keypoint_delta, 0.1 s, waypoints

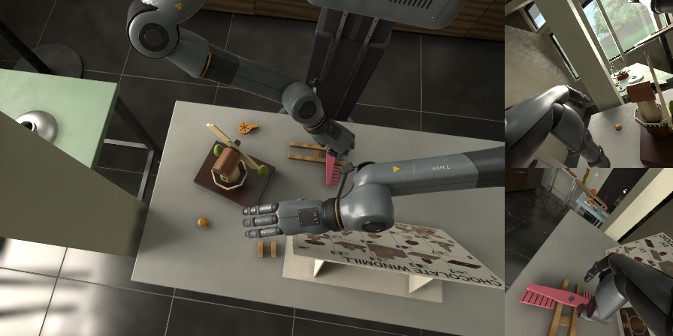R 206 872 341, 4 100 -3, 90 -5 -43, 27, tips 17 16 123, 26 76 125, 6 44 75, -13 40 66. L 26 744 133, -45 89 9, 88 43 18, 96, tips 17 13 122, 29 -106 123, 6 -107 125, -18 -107 121. Base. Camera 957, -2 95 31, 100 2 0

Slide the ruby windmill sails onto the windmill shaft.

R506512497502500504494502509t500500500i500499500m500500500r500500500 L500499501499501501499501501m500500500 B501500500
